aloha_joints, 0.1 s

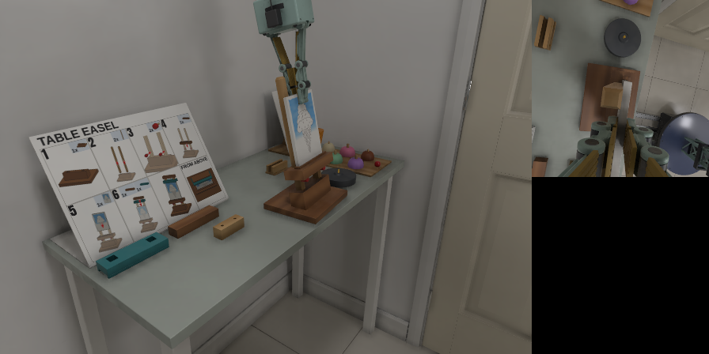R joints 18 43 79 -5 69 69, 810 -289 300, -22 -2 -98, -97 -8 22, 9. Torso joints 173. Camera 254 526 486, 59 -71 -39, -78 -63 -2
[0.320, 0.752, 1.384, -0.093, 1.207, 1.207, 0.05, 0.173]

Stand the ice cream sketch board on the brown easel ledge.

[0.321, 0.752, 1.388, -0.091, 1.199, 1.205, 0.00, 0.173]
